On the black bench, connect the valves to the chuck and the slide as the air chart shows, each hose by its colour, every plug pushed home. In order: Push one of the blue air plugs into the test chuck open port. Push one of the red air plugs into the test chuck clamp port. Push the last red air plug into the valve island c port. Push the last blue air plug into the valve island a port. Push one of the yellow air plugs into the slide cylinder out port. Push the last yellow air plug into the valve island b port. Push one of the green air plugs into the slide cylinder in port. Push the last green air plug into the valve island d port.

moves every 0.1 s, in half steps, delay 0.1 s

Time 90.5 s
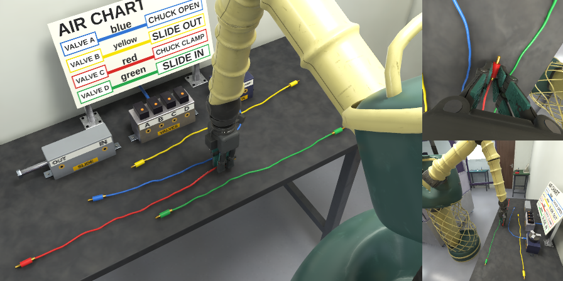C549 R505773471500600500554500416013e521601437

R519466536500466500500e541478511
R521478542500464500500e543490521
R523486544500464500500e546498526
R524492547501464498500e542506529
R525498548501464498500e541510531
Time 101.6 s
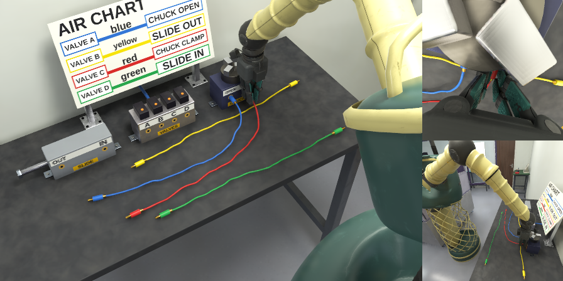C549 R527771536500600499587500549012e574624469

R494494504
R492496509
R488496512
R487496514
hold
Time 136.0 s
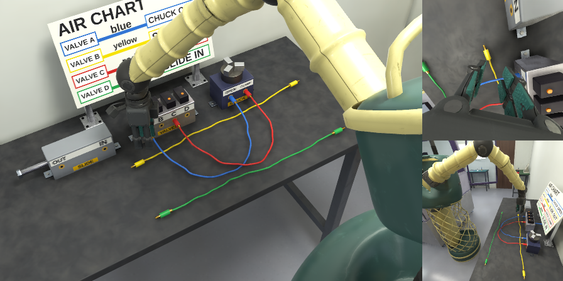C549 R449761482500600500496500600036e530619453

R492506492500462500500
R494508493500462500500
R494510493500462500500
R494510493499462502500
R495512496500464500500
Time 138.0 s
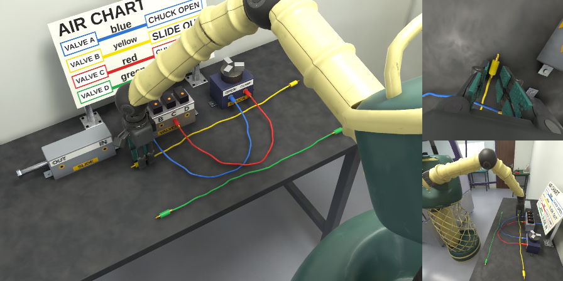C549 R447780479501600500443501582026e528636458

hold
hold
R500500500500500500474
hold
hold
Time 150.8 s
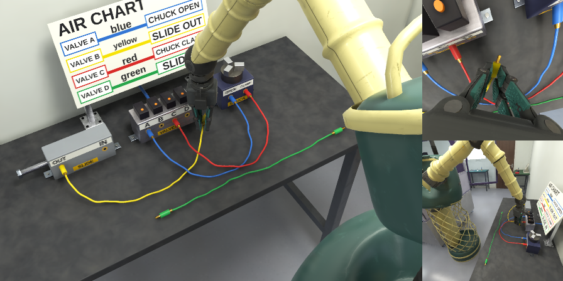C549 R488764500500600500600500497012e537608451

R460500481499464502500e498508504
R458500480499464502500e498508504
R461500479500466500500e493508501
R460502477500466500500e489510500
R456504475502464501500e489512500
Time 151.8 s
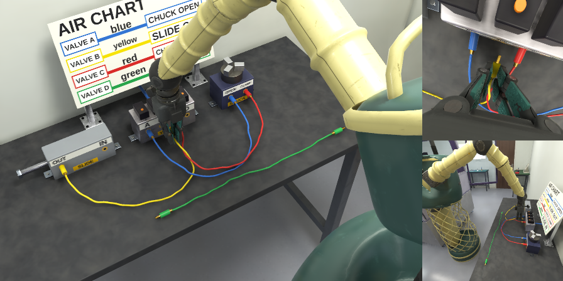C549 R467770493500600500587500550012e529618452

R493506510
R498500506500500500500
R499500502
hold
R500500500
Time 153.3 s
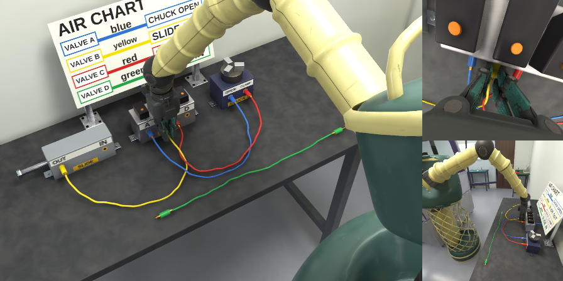C549 R463770497500600500587500550012e529622453

R496500509
R492500514
R491500516
R492500518
R494500515
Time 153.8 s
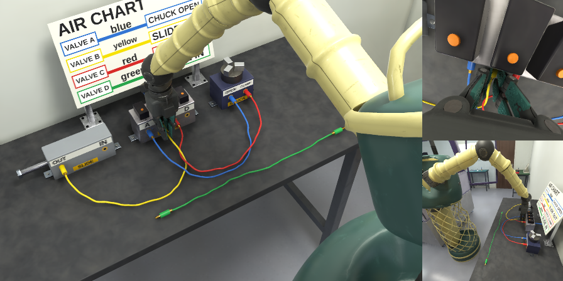C549 R462770499500600499587500550012e528623454

R496500509
R498500504
R503500497
R504500495
hold
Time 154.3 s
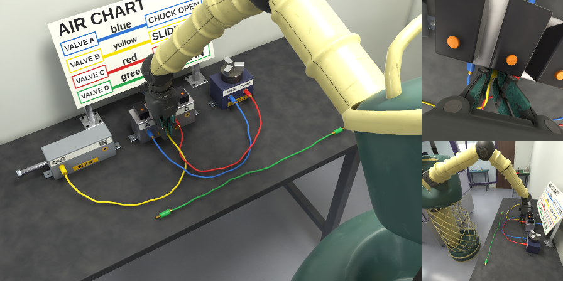C549 R462771499499600500587501550012e529623454

hold
R502500494501500498514
hold
hold
hold
R500498500
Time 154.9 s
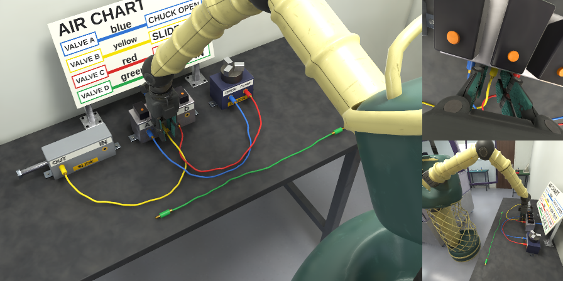C549 R463771499500600500587500550026e528622453

hold
hold
hold
R506484492
R511468479500498500509
R510460461500492500500
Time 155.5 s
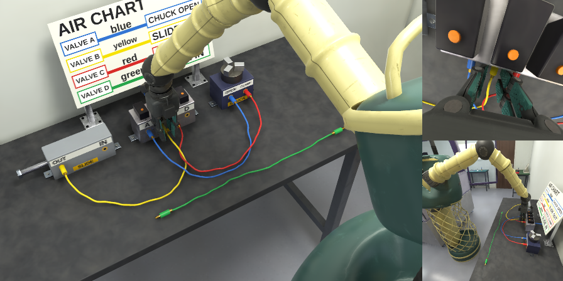C549 R463770498500600500587500550026e528621453

R508462445500484500500
R506472446500474500500
R502484453498468499500e518478499
R505492458498466499500
R506494459498464499500
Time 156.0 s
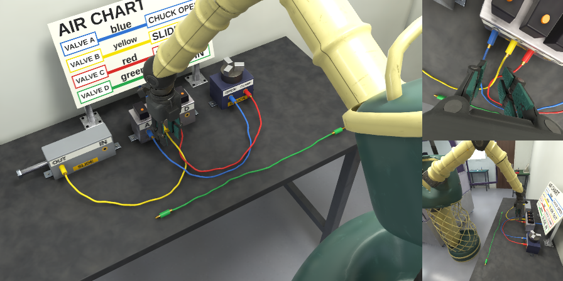C549 R465761485500600500574500567035e532609449

R502494453500464500500
R501494452500464500500
R499496456500464500500
R498500458498466499500
R498500458498466499500
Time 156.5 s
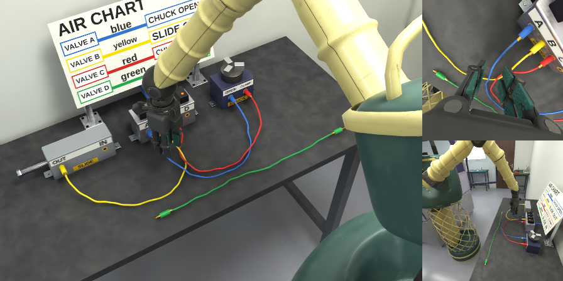C549 R466760474500600501549500587035e533606448

R501500457500464500500
R503500456500464500500
R503500456500464500500e508496501
R503500458500466500500
R503500456498466499500
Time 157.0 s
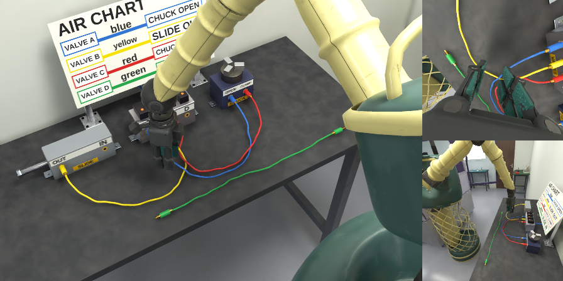C549 R466760462500600500517500598035e534604447

R501498452500464500500
R501500451500464500500
R501502451500464500500
R502506455500466500500
R501508457498466499500
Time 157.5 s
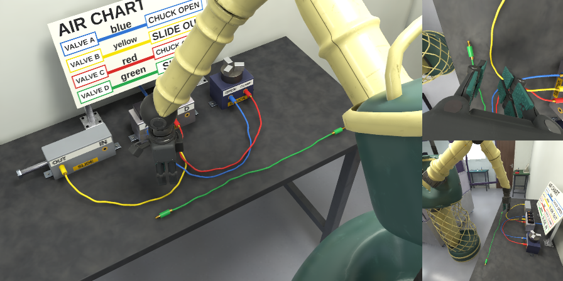C549 R467761448500600500480500598035e532601444

R501508457498466499500
R501514452500466500500e486506496
R500520454500470500500
R500524470500480500500
R500524485
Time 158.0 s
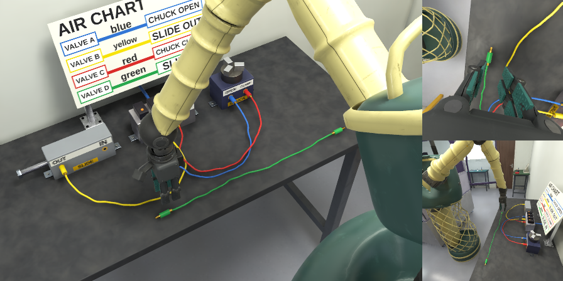C549 R468765436500600500452500588035e527603443

R502518494
R503508499
R500502500
R500500500
hold
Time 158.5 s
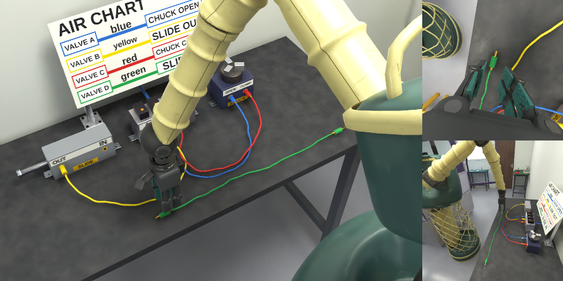C549 R468768435500600500451500587035e525605443

hold
R500514500500498500491
R498530499
R498544499
R499548497
R502540496
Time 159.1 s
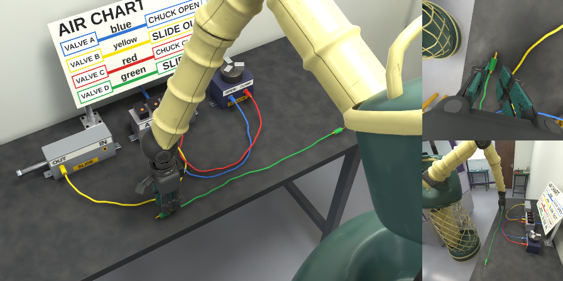C549 R468774435500600500450500587026e522609443

R503526497
R503514499
hold
hold
R500504500500500500474
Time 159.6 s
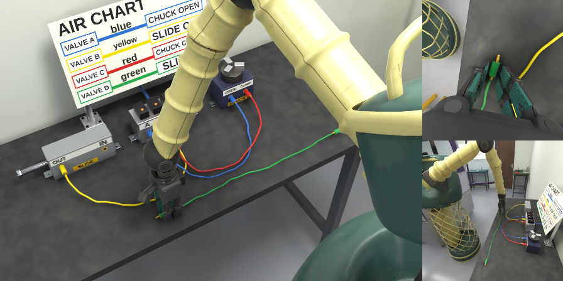C549 R468780435500600500450500587026e518613442

hold
hold
hold
hold
hold
R500482500500502500500e514488504
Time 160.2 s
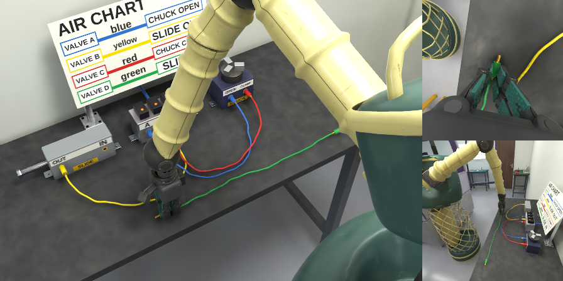C549 R468780435500600500450500586012e518613442

R497462501500504500500e524474504
R496446505500514500500e529464499
R492446508500528500500e525466498
R484456513500534500500e517474496
R478470517498536499500e506488496
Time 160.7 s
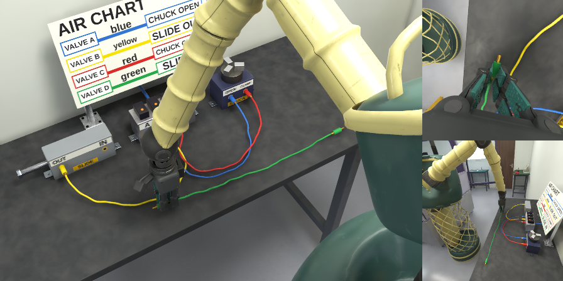C549 R467769436499600500463500593012e524605442

R472478521498536499500e499494493
R468482524500536500500e494496493
R469488522502536501500e489502495
R469494522500536500500e485506494
R469498526500536500500e483508493
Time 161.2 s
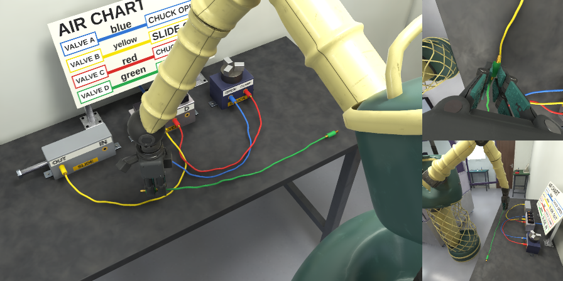C549 R460764442500600500494500600012e523604441

R469498528500536500500e484510496
R467498527502534501500e483512495
R465498526502534501500e481514494
R464498528500536500500e479514493
R466498529500536500500e479514493
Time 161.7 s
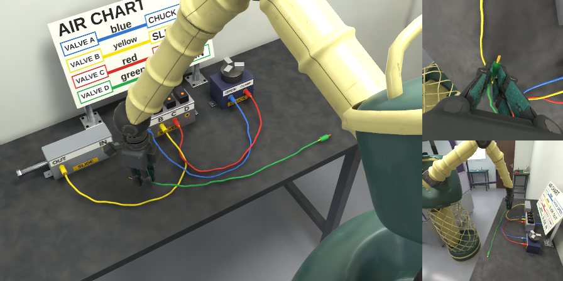C549 R451764449500600500528500596012e519607439

R467500527502536501500
R467498527502536501500
R467498527500536500500
R467500527500536500500
R466504529502536501500
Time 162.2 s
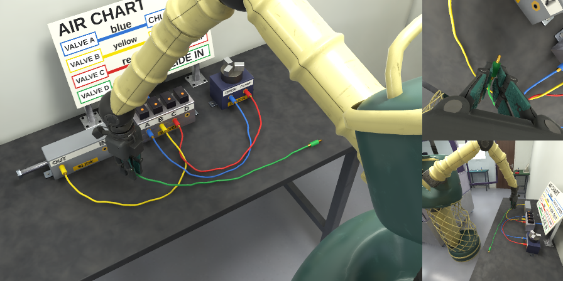C549 R440763458500600500561500579012e512612437

R468502530502536501500
R467504527500536500500
R465508526499536502500
R464520533502528501500
R467528536502516501500e485548509
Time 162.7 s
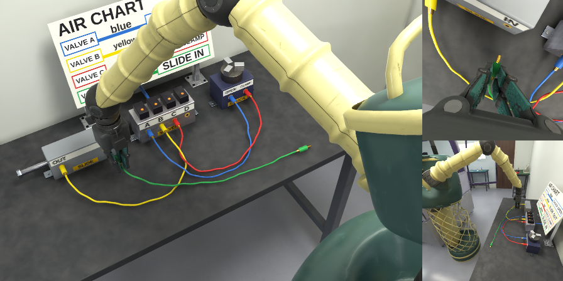C549 R432765465500600500583500556012e506617435

R475526528e492546514
R485518520e494530508
R493508510e497514503
R497504503
hold
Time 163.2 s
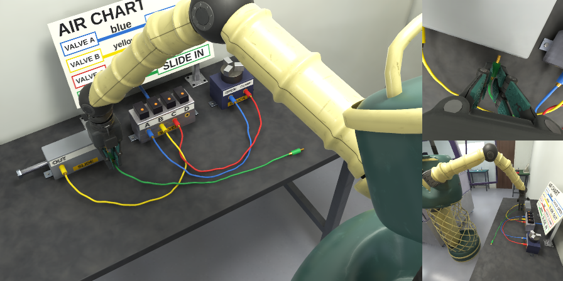C549 R426770472500600500587500550012e503627437

hold
hold
hold
R496498505
R492496509
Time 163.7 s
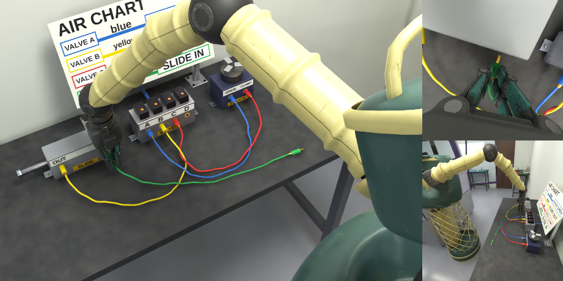C549 R426771472500600500587500550012e503628437

R489498515
R489500515
R494500508
R498500506500502500500
hold
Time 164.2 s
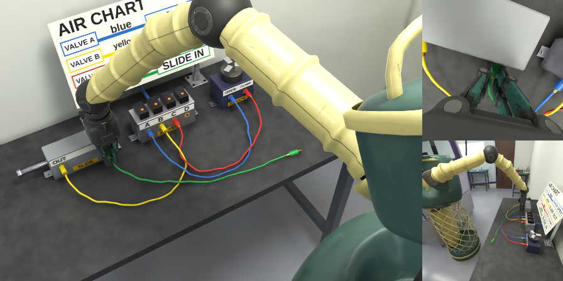C549 R424770475500600500587500550012e503630438

hold
R497498507
R492498514
R490498518
R492500518
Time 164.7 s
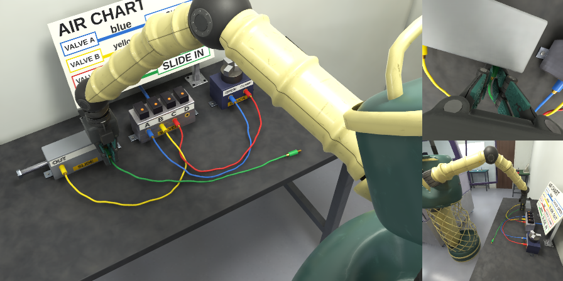C549 R423770475500600499587500550012e503631438

hold
hold
R500500504
R503500499
hold
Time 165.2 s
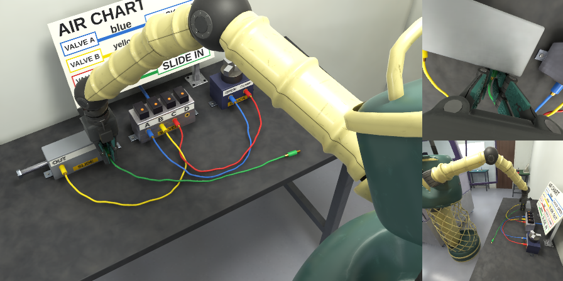C549 R423770476500600500587500550012e503631438

R503500499
hold
R503500499
R503500499500500500515
R503500499500500500514
hold
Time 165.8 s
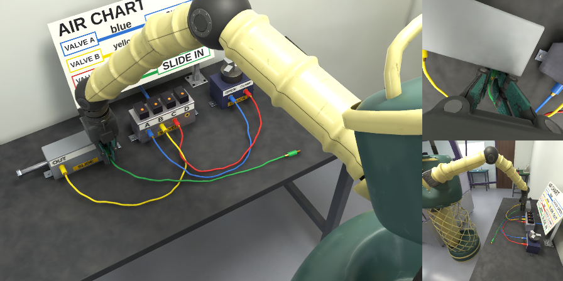C549 R423771476500600500587500550025e503631438

hold
hold
hold
hold
R508482491
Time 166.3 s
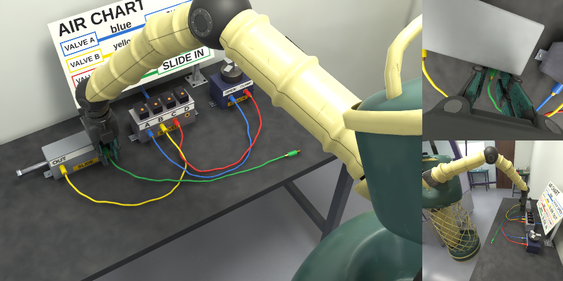C549 R423771476500600500587500550026e503631438

R521464481500500500510
R549450477500506500500
R577454478500512500500
R592468489500522500500
R594486498499532497500
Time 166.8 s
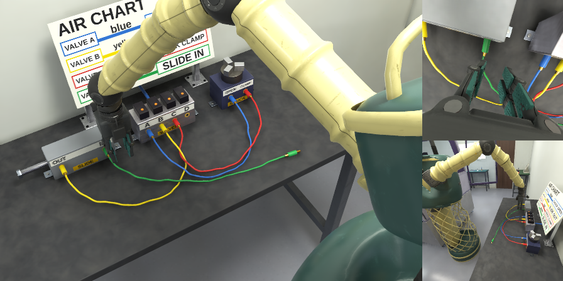C549 R438760472499600501591501541036e511613436

R592496504499536497500
R591500506498538499500e536464507
R590500508498538499500e537468509
R591500510499538497500e534472508
R589500511501538498500e529472504
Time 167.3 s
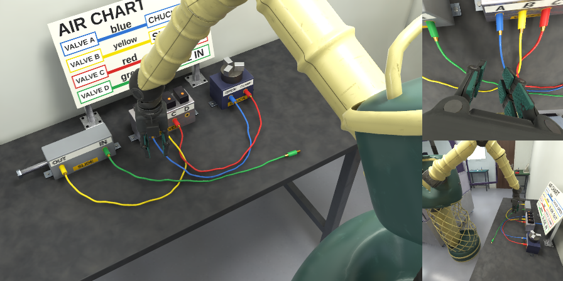C549 R463760474499600500600501507036e520603437

R587502509500538500500e528474501
R588500507498536499500e528474501
R593498507499538497500e531476504
R589496510501538498500e533476505
R587498509500538500500e533480505
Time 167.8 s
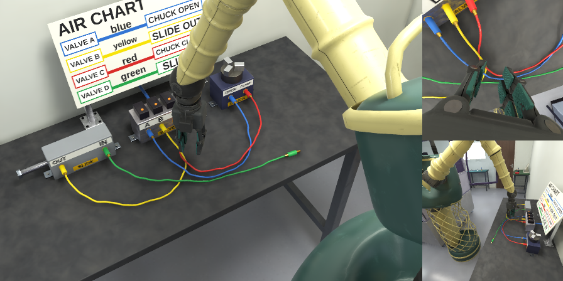C549 R487760477500600500596501471036e529596439

R587496509500538500500e534482506
R587496511499536497500
R589500511499536497500
R589502511500538500500
R591502510500538500500
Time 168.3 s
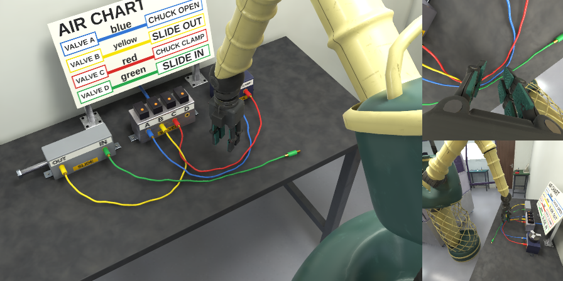C549 R512760480499600500579501439036e540591442

R589500511501536498500
R585500510501536498500
R583504505500536500500
R585504505500538500500
R588504507499536497500
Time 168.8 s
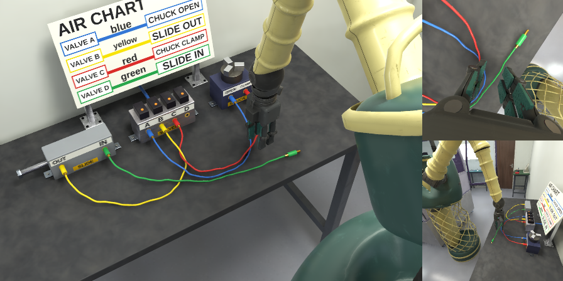C549 R536761482499600500553501415036e552589445

R584510507499528497500
R573522503500518500500
R546528500500510500500
R522530500
R504520502501500498500
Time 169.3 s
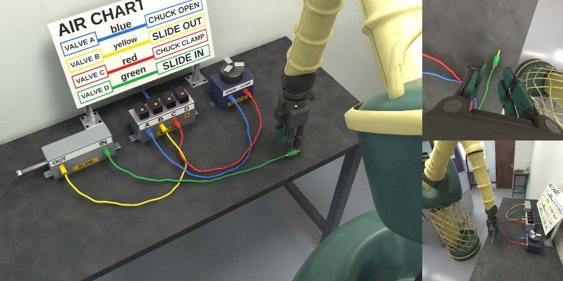C549 R552767484499600500539500408036e561593451

R498508499
R501502498
hold
R501500498
hold
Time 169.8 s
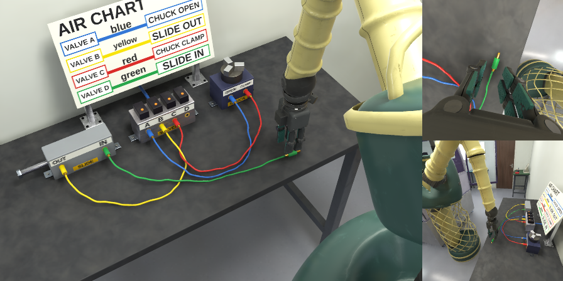C549 R552768484500600500539500408036e560594452

hold
hold
R499498497
R498498499
R498498499
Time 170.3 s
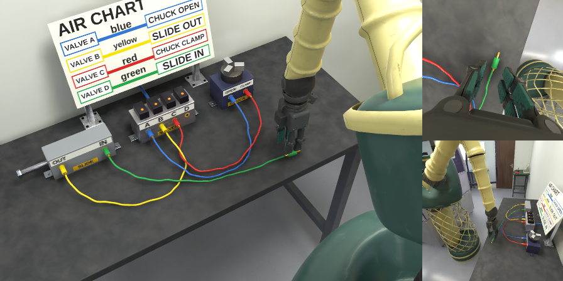C549 R552768484500600500539500408036e560594452

hold
hold
R501514498500500500490
R499530497
R500544496500502500500
R502546496
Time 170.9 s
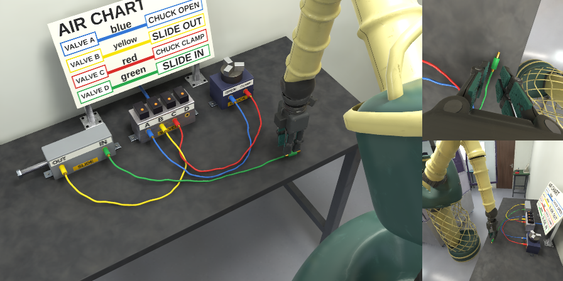C549 R552772483500600500539500408026e559599455

R502540496
R501528498
hold
R499502497
hold
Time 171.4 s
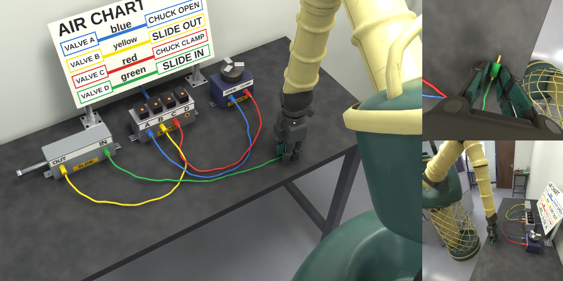C549 R552780483500600500539500408026e558605458

R500500500500500500474
hold
hold
hold
hold
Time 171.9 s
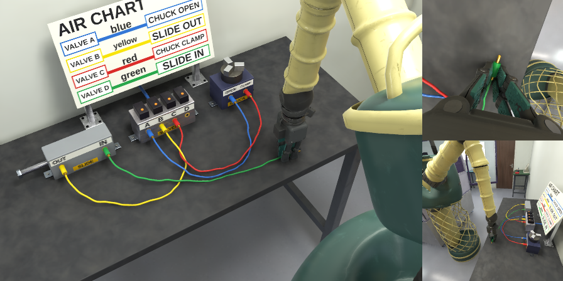C549 R552780483500600500539500408012e558605458

hold
R501480498
R498460499500496500500
R489446500500486500500
R478444501500476500500e503454473
R470452505500468500500e499464478
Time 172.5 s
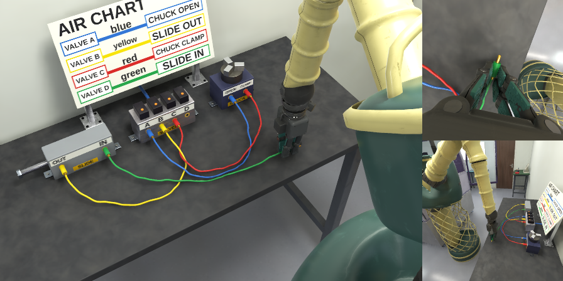C549 R551773483500600500543500410012e559598454

R464466509501464498500e494478484
R455478514500464500500e489490489
R452486517500464500500e485498494
R448492515500464500500
R450496511500464500500
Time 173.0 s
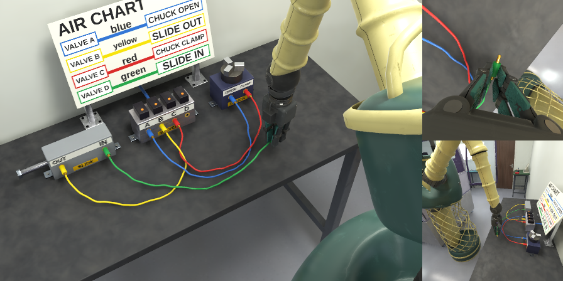C549 R539764486500600500572500431012e556593450

R451498512500464500500
R453498515500464500500
R451500514499464502500
R451500512501464503500
R452500510502464501500
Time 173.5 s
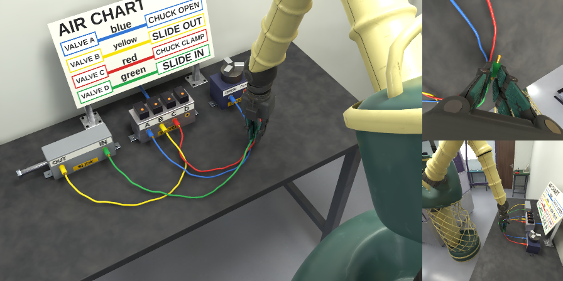C549 R526764490500600500591500460012e553596451

R452498510500464500500
R450498511500464500500
R449498513500464500500
R451500514500464500500e500518511
R451498514501464503500
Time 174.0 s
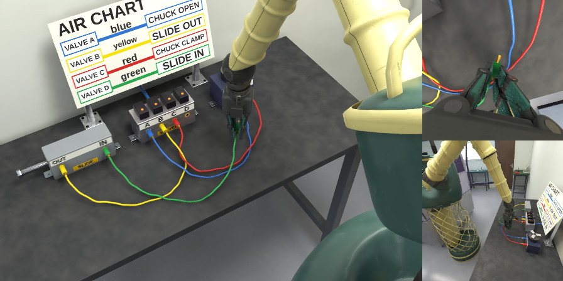C549 R512764493500600500600500493012e550600453

R453498513501464503500
R456498512500464500500
R453500515500464500500
R450500516502464501500
R450502516500464500500
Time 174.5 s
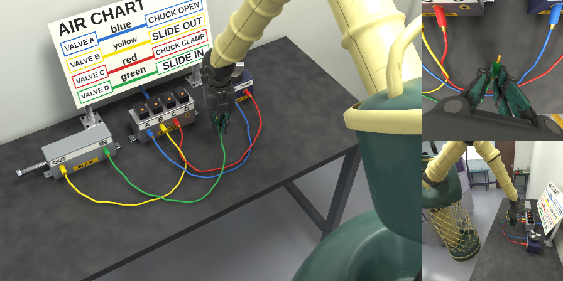C549 R501764497500600500597500524012e550605455

R452506517500466500500
R452518521501474503500
R453530524501486503500
R466528523500494500500e486544513
R483518519e493530510
